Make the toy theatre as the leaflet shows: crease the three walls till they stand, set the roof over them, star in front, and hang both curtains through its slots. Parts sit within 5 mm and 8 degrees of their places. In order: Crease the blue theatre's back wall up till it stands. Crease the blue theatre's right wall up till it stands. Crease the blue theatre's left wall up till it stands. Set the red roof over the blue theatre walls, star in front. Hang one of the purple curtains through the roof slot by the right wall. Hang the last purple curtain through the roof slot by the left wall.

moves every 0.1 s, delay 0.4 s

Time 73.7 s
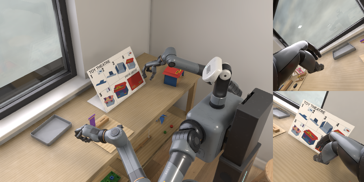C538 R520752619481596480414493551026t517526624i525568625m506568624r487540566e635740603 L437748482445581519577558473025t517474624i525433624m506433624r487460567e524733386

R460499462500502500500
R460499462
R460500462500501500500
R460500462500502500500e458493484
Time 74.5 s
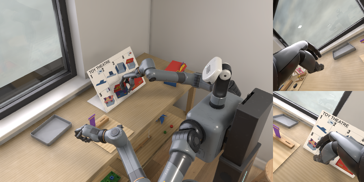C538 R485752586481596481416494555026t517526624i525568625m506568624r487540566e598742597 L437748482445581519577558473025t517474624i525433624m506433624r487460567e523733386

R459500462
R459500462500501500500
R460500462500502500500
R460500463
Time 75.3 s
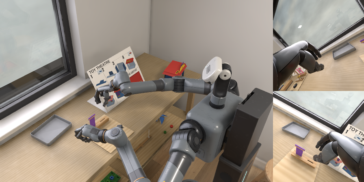C538 R450752553482597482419496558026t517526624i525568625m506568624r487540566e564731571 L437748482445581519577558473025t517474624i525433624m506433624r487460567e524733386

R499504501
hold
hold
R501507499t500504500i500497500m500498500e501501503
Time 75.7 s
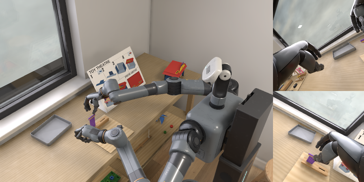C538 R438755541482597482420496559026t517526624i525568625m506568624r487540566e555722556 L437748482445581519577558473025t517474624i525433624m506433624r487460567e524733386

R502514499t500505500i499495500m500496500e501501505
R502515499i499495500m500496500e502501505
R501513499t500503499i500498499m500499499e501500503
R500511500t501510497i500495498m500496498r500500498e500500501
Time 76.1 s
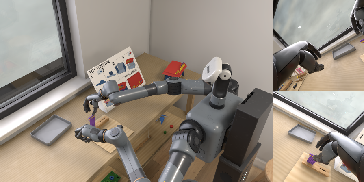C538 R438756542481597482420495559026t517526624i525568625m506568624r487540566e556722556 L437748482445581519577558473025t517474624i525433624m506433624r487460567e523733386

R500509501500501500500t500501500i500499500m500500501r500500501e500501500
Rt501505499i500497500m500497500r500500499e501499501
R501502500t501510497i500494499m500495499r500500497
Rt500496501i500501501m500500501r500500501
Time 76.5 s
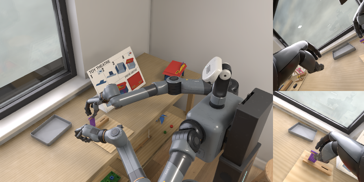C538 R438762541481597482420495559016t517531624i525563625m506564624r487540566e556723558 L437748482445581519577558473025t517474624i525433624m506433624r487460567e524733386

Rt499496502i500501501m500500501r500500502
Rt499493502i500503501m500497501
Rm500495500
Rm500495500
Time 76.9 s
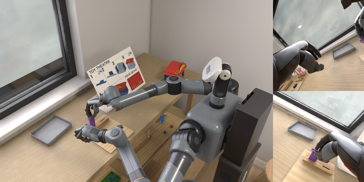C538 R438765541481597482420495560004t518539622i525559624m506560623r487540565e556722558 L437748482445581519577558473025t517474624i525433624m506433624r487460567e524733386

Rm500495500
Rm500495500
Rt501511497i499494498m500496497r500500499
Rt500502500i500497500m500498500r500500501
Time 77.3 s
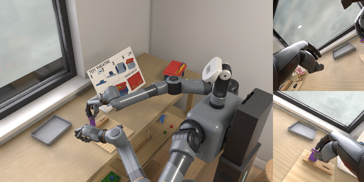C538 R438765541481597482420495560010t517533623i525561625m506558625r487540567e556723558 L437748482445581519577558473025t517474624i525433624m506433624r487460567e524733386

Rt500499501i500496501m500501501r500500501
Rt500496501i500497501m500501501
Ri499494500
Rt501509498i500495498m500495498r500500499
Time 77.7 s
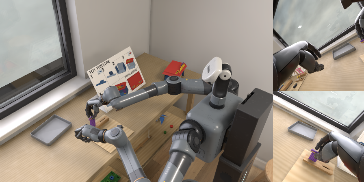C538 R438765541481597482420495560005t517535623i525560624m506552624r487540566e556723558 L437748482445581519577558473025t517474624i525433624m506433624r487460567e524733386

Rt502521493i499491496m500489495r500500497
Rt504530487i499487493m500485492
Rm500485492r500500497
R500498500t504528487r500500497
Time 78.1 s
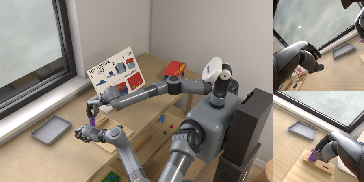C538 R438765541481597482420495560005t517533624i524555625m506553625r487540567e556723558 L437748482445581519577558473025t517474624i525433624m506433624r487460567e524733386

R500493500i499487494m500485491r500500497e500494501
R500486499r500500497e499486502
R501479500r500500497e498483503
R503472501
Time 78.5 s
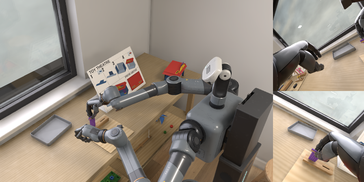C538 R438765541481597482420495560000t517538623i524552624m506551624r487540564e556723558 L437748482445581519577558473025t517474624i525433624m506433624r487460567e524733386

R511471509r500501497
R521474518500499500500
R530480527499498500500
R537486533499498499500r500501499
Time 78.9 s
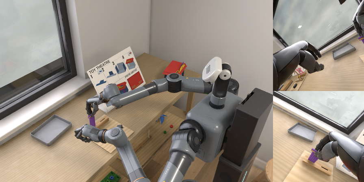C538 R438760541481597482420495560000t517538623i524552624m506551624r487540560e556718559 L437748482445581519577558473025t517474624i525433624m506433624r487460567e524733386

R540489535500498499500
R541489535500498500500
R541489535500498500500
R541489535500498499500
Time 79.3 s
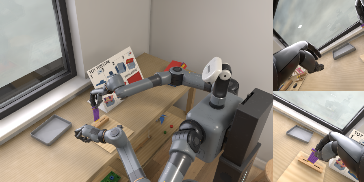C538 R446749548481596482419495559000t517538623i524552624m506550624r487541557e562715572 L437748482445581519577558473025t517474624i525433624m506433624r487460567e524733386

R540489535500498499500
R540489535500498499500e543496526
R541490535500498499500
R541490535500498499500
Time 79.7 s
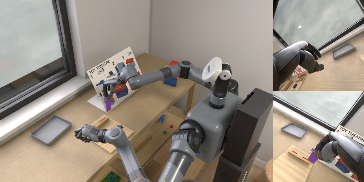C538 R464744563480596482418494557000t517538623i524552624m506550624r487542557e577716591 L437748482445581519577558473025t517474624i525433624m506433624r487460567e524733386

R541492535500498499500
R541493535500498499500
R541493535500498499500
R541493536499498500500e547493506
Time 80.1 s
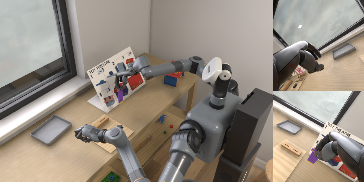C538 R481739577481596481416494555000t517538623i524552624m506550624r487542557e595716602 L437748482445581519577558473025t517474624i525433624m506433624r487460567e524733386

R541494536499498500500e548491503
R541494535500498499500e546491500
R540496534e542491497
R540496535500499499500e540490494
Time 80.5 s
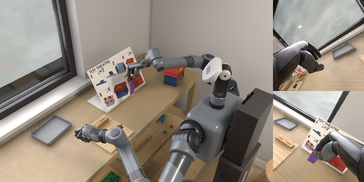C538 R498736592482597481415494552000t517538623i524552624m506550624r487542557e614715607 L437748482445581519577558473025t517474624i525433624m506433624r487460567e524733386

R540497535500498500500e540488491
R541497535500498500500
R541496535
R541498535500498499500
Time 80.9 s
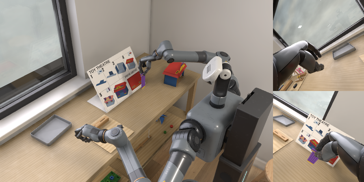C538 R516733607482596480414494550000t517538623i524552624m506550624r487542557e634711608 L437748482445581519577558473025t517474624i525433624m506433624r487460567e524732386

R540499535
R540500535500498500500
R541501535
R541500535500499500500
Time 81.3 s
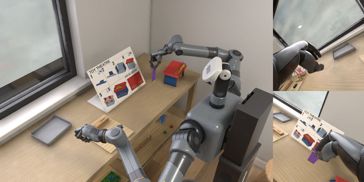C538 R534732622483596480413494548000t517538623i524552624m506550624r487542557e651706603 L437748482445581519577558473025t517474624i525433624m506433624r487460567e524733386

R540500535500499499500
R540500535500498499500
R540500535
R539501533500499500500
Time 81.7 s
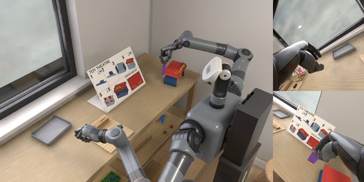C538 R551732637483596480411494546000t517538623i524552624m506550624r487542557e661700597 L437748482445581519577558473025t517474624i525433624m506433624r487460567e524733386

R528507524500499500500
R516512514
R507510505
R502504501
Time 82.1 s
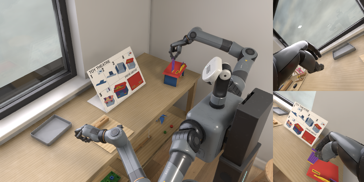C538 R569731653484597480410494544000t517538623i524552624m506550624r487542557e665698594 L437748482445581519577558473025t517474624i525433624m506433624r487460567e524733386

hold
hold
hold
hold
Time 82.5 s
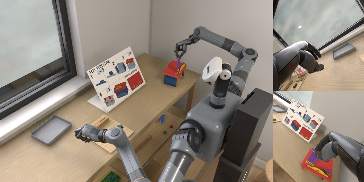C538 R577735660483596479410494543000t517538623i524553624m506550624r487542557e665698594 L437748482445581519577558473025t517474624i525433624m506433624r487460567e524733386

R500501500501499500500
R500503500501497501500
R499505501502497502500
R499506501502497502500
R500505500
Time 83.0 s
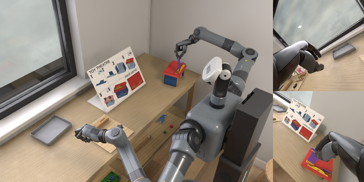C538 R577735660484597480410494543000t517538623i524553624m506550624r487542557e665698594 L437748482445581519577558473025t517474624i525433624m506433624r487460567e524733386

R500504500501499500500
R500504500
R500505500
R500505500
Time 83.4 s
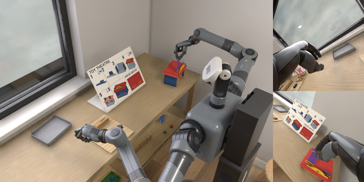C538 R577737660482597481408491539000t517538623i524553624m506550624r487542557e665699594 L437748482445581519577558473025t517474624i525433624m506433624r487460567e524733386

R500505500
R500505500
R500505500
R500503500
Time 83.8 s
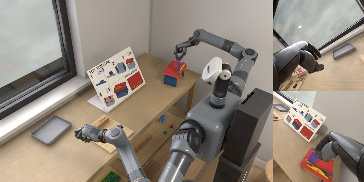C538 R577739660483597482408491538000t517538623i524553624m506550624r487542557e665699594 L437748482445581519577558473025t517474624i525433624m506433624r487460567e524733386

hold
hold
R500507500
R500515500
